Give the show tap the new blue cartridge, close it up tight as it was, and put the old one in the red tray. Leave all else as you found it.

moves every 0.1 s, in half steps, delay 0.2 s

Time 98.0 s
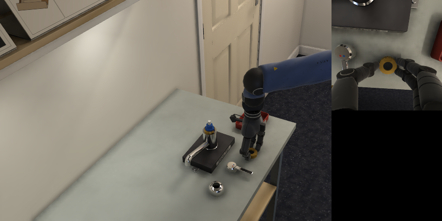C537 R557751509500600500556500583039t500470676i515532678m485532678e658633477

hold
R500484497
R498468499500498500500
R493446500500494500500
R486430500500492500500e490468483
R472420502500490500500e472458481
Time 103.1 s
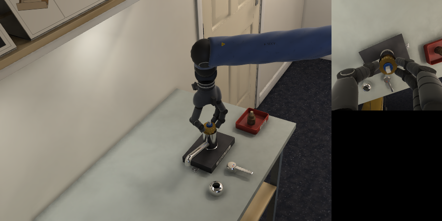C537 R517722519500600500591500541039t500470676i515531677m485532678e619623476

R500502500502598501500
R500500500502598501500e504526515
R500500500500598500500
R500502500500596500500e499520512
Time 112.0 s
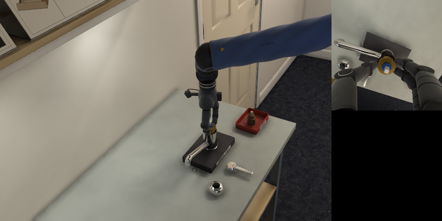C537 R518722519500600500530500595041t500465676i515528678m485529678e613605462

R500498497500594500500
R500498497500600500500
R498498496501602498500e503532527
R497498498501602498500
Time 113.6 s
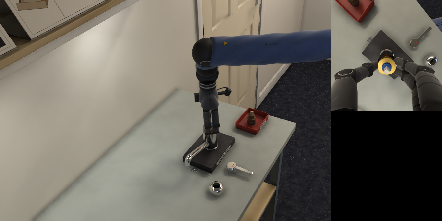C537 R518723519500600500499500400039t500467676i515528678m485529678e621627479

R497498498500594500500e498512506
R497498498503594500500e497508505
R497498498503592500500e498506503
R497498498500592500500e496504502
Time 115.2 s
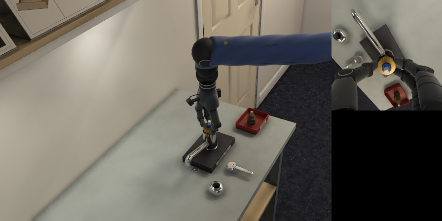C537 R518723519500600500472500596039t500467676i515527677m485528678e621631481

hold
R498498496500492500500t500512497i500491498m500490498e495494497
R498498496500486500500t500499500i500499500m500499500e493486493
R498498496500480500500t500498500i500501500m500501500
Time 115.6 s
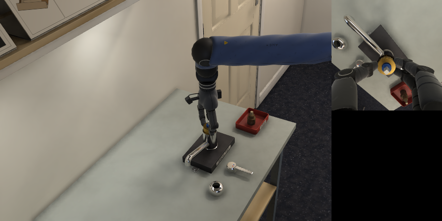C537 R518723519500600500480500598039t500467676i515527678m485528678e621631481

R500498497500470500500t500497500i500503500m500503500
R500498497500450500500t500497500i500503500m500504500
R500498497500430500500t500495500i500508500m500508500e496488492
R500496497500416500500
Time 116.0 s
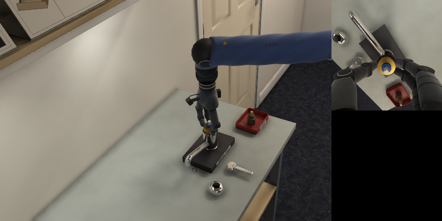C537 R518723519500600500465500594043t500464676i515529678m485530678e621628480

R501494496500406500500e494482488
R500496497500404500500t500501501
R500496497500404500500i500501500e492482487
R501498498500404500500
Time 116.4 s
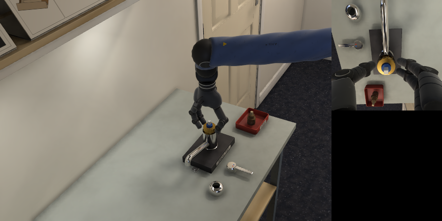C537 R518723519500600500417500556055t500459676i515537678m485537678e620624477

R501496498500404500500e492482487
R500496497500404500500
R498496496500404500500e490478483
R501498496500404500500
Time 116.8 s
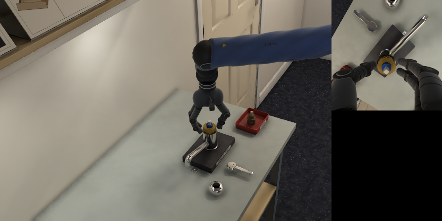C537 R518723519500600500401500486054t500461677i515537678m485538678e619620474

R500496497500404500500e488478482
R500496497500402500500
R500496497500400500500e486476478
R501496498500400500500
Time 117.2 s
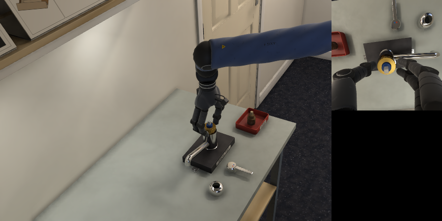C537 R518723519500600500436500423054t500461677i515537678m485538678e617614470

R500496497500400500500e484474477
R500496497500402503500
R501496496499404502500
R501496498500406500500
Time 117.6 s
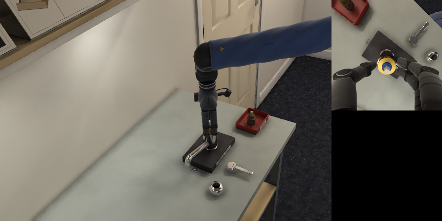C537 R518723519501600500508499400054t500461677i515537678m485538678e614607464

R500496497502408501500
R498498496502410501500
R501496498500410500500
R500496497500408500500
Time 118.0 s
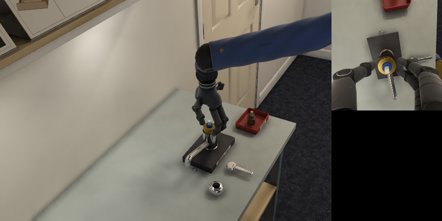C537 R518723519500600500572499431054t500461677i515537678m485538678e611603460

R500496497500408500500
R500496497500408500500
R500498497500408500500
R500498497500408500500
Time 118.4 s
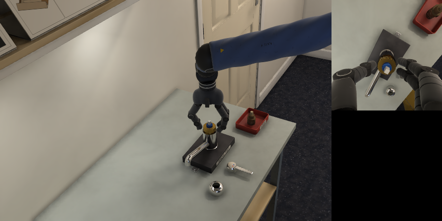C537 R518723519500600500600499493054t500461677i515537678m485538678e611603460

R500496497500408500500
R500496497500408500500
R501496496500408500500
R501498496499408502500
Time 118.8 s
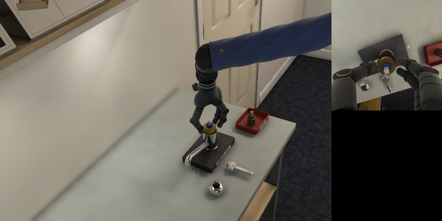C537 R518723519501600500580500560054t500461677i515537678m485538678e611603460

R500496497499418502500
R500496497500452500500
hold
hold
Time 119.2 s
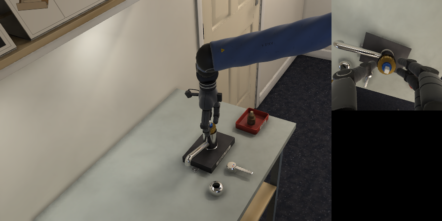C537 R518723519500600500525500597054t500461677i515537678m485538678e612603460

R500498497500500500500
hold
hold
R500496497t500506500i500495500m500495500
hold
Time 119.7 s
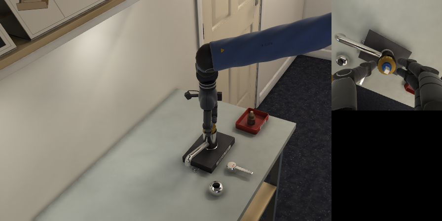C537 R518723519500600500518500598054t500461677i515537678m485538678e612603460

Rt500506500i500495500m500495500
Rt500501500i500495500m500495500
Ri500495500m500495500
Rt500500499i500495500m500495500
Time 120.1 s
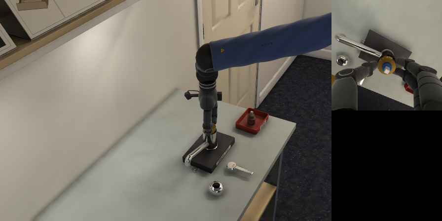C537 R518723519500600500518500598045t500465677i515532678m485533678e612603460

Ri500499500m500499500
Rt500511497i500494498m500494498
Rt500521494i500488496m500488496
Rt500526492i500483495m500482495
R500496497500502500500i500483495m500483495e500512510
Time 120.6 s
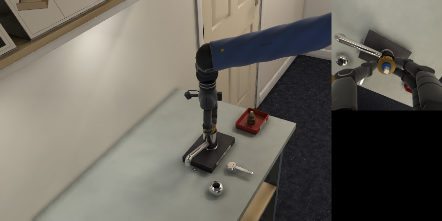C537 R518723519500600500518500598042t500465676i515529678m485530678e612603460

R498496499502512501500e506522519
R498496499502526501500m500483495
R498496499500548500500
R498496499500570500500
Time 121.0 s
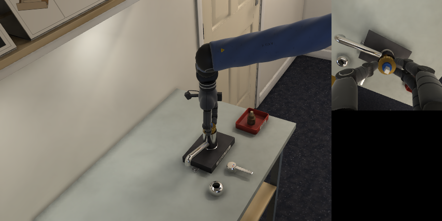C537 R518723519500600500522500598039t500467676i515529678m485529678e613605461

R498496499501586498500
R498498499501598498500
R498496499500602500500
R498496499500602500500
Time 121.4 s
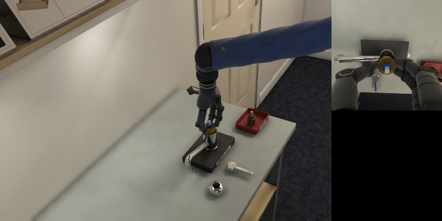C537 R518723519500600500565500576039t500467676i515528678m485529678e615609465

R498498499500602500500
R498498499500600500500e506528523
R500498497501598498500
R500498497501598498500
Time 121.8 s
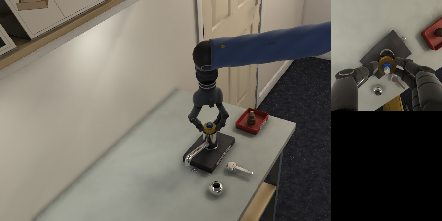C537 R518723519500600500600500509039t500468676i515529678m485529678e618616471

R500498497500598500500
R500496497500598500500e503528519
R500498497500596500500
R500498497501596498500
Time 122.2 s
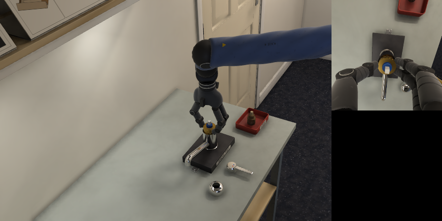C537 R518723519500600499579500439039t500468676i515529678m485529678e620622476

R500496497501598498500e500524514
R498498496500598500500
R498498496500596500500
R500498497500596500500e499522512
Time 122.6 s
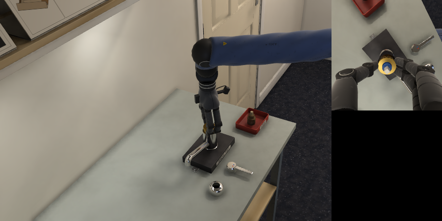C537 R518723519500600499517499401039t500468676i515529678m485529678e621626479

R498498496501596498500
R498496496501594498500e497514508
R498498496500594500500e499506504
R498498496502594501500e500504503
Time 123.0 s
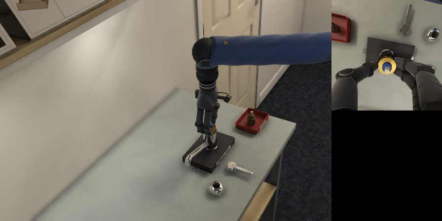C537 R518723519500600500446500416039t500468676i515529678m485529678e621631481

R498496496500592500500e498504503
R498498496500592500500e498506503
R498498496500592500500e496504502
R498496496500592500500e496504502
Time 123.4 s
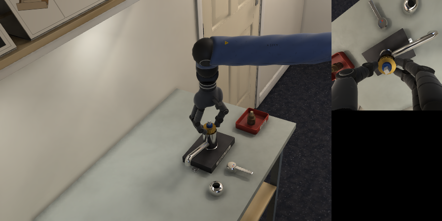C537 R518723519500600500404500472039t500468676i515529678m485529678e622631482

R497498498500592500500e496504502
R497498498502592501500e496504502
R497496498502592501500e496504502
R497498498500594500500e493504503
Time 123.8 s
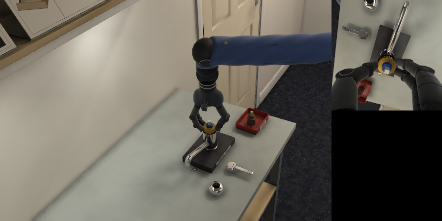C537 R518723519500600500409500541039t500467676i515528678m485528678e622631481

R497498498500594500500e493504503
R497496498500578500500
R497496498500542500500e498506503
hold
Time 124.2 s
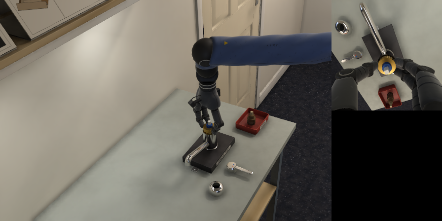C537 R518723519500600500458500591039t500467676i515528678m485529678e621631481

hold
R500496497500500500500
hold
hold
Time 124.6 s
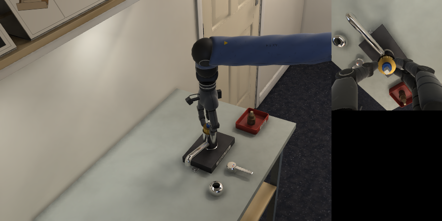C537 R518723519500600500476500597039t500467676i515528678m485529678e621631482

hold
R500496497500500500500
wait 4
R497498498500492500500t500513496i500490497m500490497e495496497
R497498498502482501500t500501500i500499500m500499500e494486491
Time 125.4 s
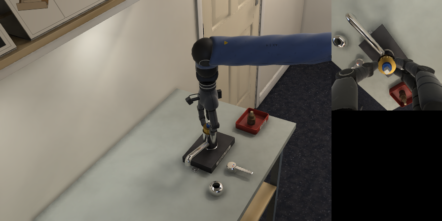C537 R518723519500600500477500597039t500467676i515529678m485529678e622631482

R497496498502478501500t500499500i500501500m500501500e492482490
R497498498500472500500t500498500i500503500m500503500
R497498498500452500500t500497500i500504500m500504500
R501498498500430500500t500495500i500507500m500507500
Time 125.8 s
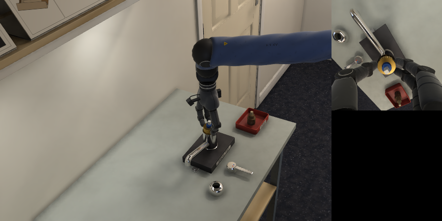C537 R518723519500600500464500593043t500465677i515530678m485530678e621628480

R502496497500416500500t500495500i500506500
R501494496500408500500
R500496497500404500500t500500499i500502500e492484490
R500498497500404500500t500501500
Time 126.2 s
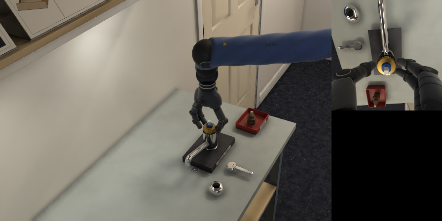C537 R518723519500600500420500560054t500460677i515536678m485536678e621626478

R500496497500404500500e492480487
R500496497500406500500
R500496497500406500500e491480484
R500496497500404500500
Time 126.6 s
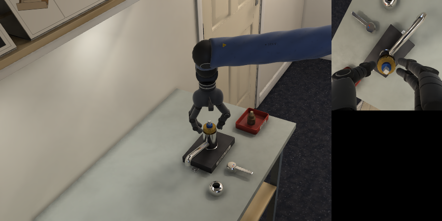C537 R518723519500600500400500491055t500460677i515537678m485537678e620621475

R500496497500402500500e490480483
R500498497500402500500
R501496498500402500500e489476480
R501496496500400500500
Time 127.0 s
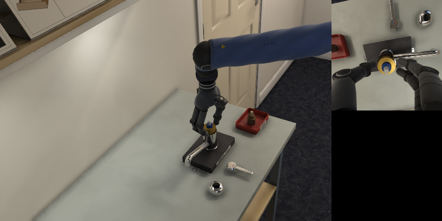C537 R518723519500600500433500426055t500460677i515537678m485537678e618616471

R501494496502400501500e487474476
R500496497499400502500
R500496497499402502500
R501498498500404500500e482476477
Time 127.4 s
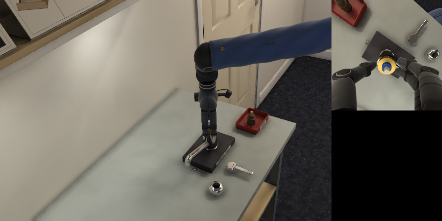C537 R518723519500600500503500400055t500460677i515537678m485537678e615609466

R501496498502406501500
R498494496502408501500
R501498496500408500500
R501498498500406500500
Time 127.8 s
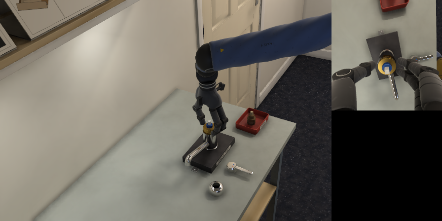C537 R518723519500600500569500428055t500460677i515537678m485537678e612603460

R500496497500404500500
R498496496500404500500
R498496496500406500500
R500496497500406500500
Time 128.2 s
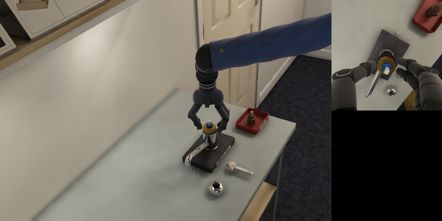C537 R518723519501600500600499492055t500460677i515537678m485537678e611603460

R501496498499404502500
R500498497499404502500
R500498497500404500500
R500496497502406501500
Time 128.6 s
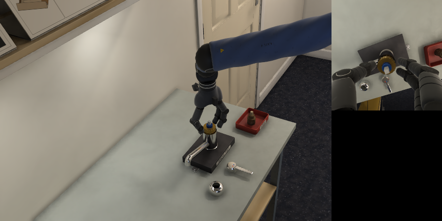C537 R518723519500600500580500561055t500460677i515537678m485537678e611603460

R500496497500408500500
R501496496500438500500
R500498497500476500500
hold
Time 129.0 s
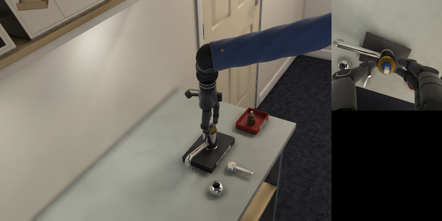C537 R518723519500600500523500597055t500460677i515537678m485537678e612603460

R500496497500500500500
hold
Rt500503500i500498500m500497500
Rt500505500i500495500m500495500
Rt500505500m500495500
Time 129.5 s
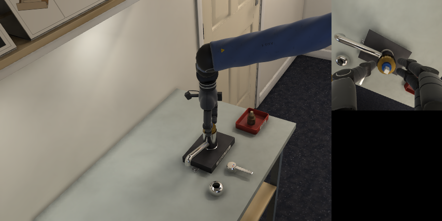C537 R518723519500600500518500598054t500460677i515537678m485537678e612603460

Rt500505500i500495500m500495500
Rt500500499i500495500m500495500
Rt500499500i500495500m500495500
Ri500495500m500495500
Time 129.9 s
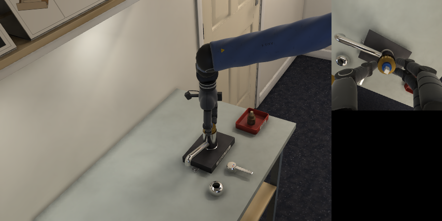C537 R518723519500600500518500598044t500465677i515532678m485532678e612603460

Rt500503500i500499500m500499500
Rt500513497i500493498m500493498
Rt500522494i500487496m500487496
Rt500524492i500483494m500483494
R500498497500510500500t500524492i500481494m500481494e505520518
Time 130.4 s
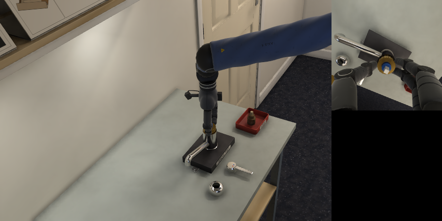C537 R518723519500600500518500598042t500465677i515529678m485529678e612603460

R500498497500522500500e507526525
R500496497500540500500
R500496497501560498500i500482495
R500498497500580500500
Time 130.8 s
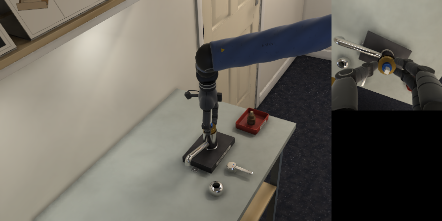C537 R518723519500600500526500597039t500467676i515528678m485528678e613605462

R500498497500596500500
R500498497500602500500
R500498497501602498500
R500498497500600500500e503530524
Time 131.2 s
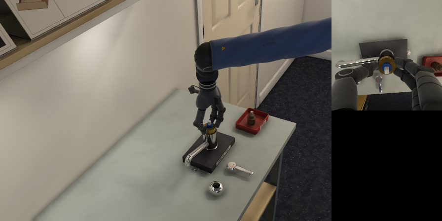C537 R518723519500600500575500566039t500467676i515528678m485528678e616611467

R498498496500598500500
R498498496500596500500
R500498497500596500500
R500498497500598500500e502528521
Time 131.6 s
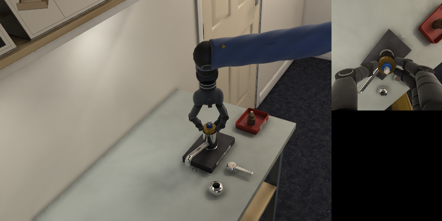C537 R518723519500600500600500496039t500467676i515528678m485528678e618617472

R498498496501598498500
R498498496501596498500
R498498496500596500500
R498498496500598500500e503526517
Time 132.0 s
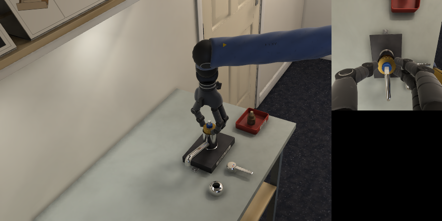C537 R518723519500600500570500429039t500467676i515528678m485528678e620622476

R497498498500598500500
R497498498502596501500
R497498498502596501500e501522513
R497498498500596500500
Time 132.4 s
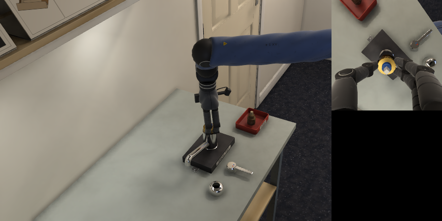C537 R518723519500600499503499400039t500467676i515528678m485528678e621628479

R497498498500594500500e496516509
R497498498500592500500e497508505
R497498498501592498500e496504502
R497498498501594498500e496506502
